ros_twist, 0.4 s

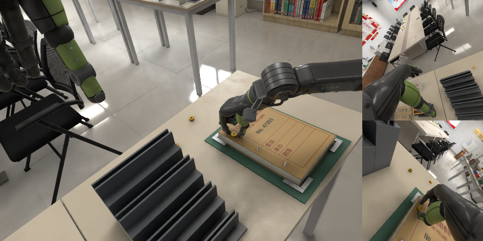R 484 -330 47, 0 0 -100, 100 -9 0, 10, tips 14 30 125, 17 65 125, 6 45 69, -10 41 63, -22 41 56. L 514 29 450, 0 0 -100, -100 0 0, 96, tips 15 12 123, 21 -106 124, 4 -106 125, -13 -107 122, -28 -104 102. Camera 270 132 567, 49 -57 -66, -83 -53 -16

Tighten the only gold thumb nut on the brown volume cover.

right_twist: {linear: {x: 0.000, y: 0.001, z: 0.000}, angular: {x: 0.00, y: 0.00, z: 0.00}}
right_gripper: {position: 0.000}
right_thumb: {thumb_x: -0.005, thumb_y: 0.028, thumb_z: -0.001}
right_index: {index_x: 0.011, index_y: -0.029, index_z: -0.002}
right_middle: {middle_x: 0.000, middle_y: 0.000, middle_z: 0.000}
right_ring: {ring_x: 0.000, ring_y: 0.000, ring_z: 0.000}
right_little: {little_x: 0.000, little_y: 0.000, little_z: 0.000}
left_twist: {linear: {x: 0.001, y: 0.001, z: 0.000}, angular: {x: 0.00, y: 0.00, z: 0.00}}
left_gripper: {position: 0.096}
left_thumb: {thumb_x: 0.000, thumb_y: 0.000, thumb_z: 0.000}
left_index: {index_x: 0.000, index_y: 0.000, index_z: 0.000}
left_middle: {middle_x: 0.000, middle_y: 0.000, middle_z: 0.000}
left_ring: {ring_x: 0.000, ring_y: 0.000, ring_z: 0.000}
left_little: {little_x: 0.000, little_y: 0.000, little_z: 0.000}
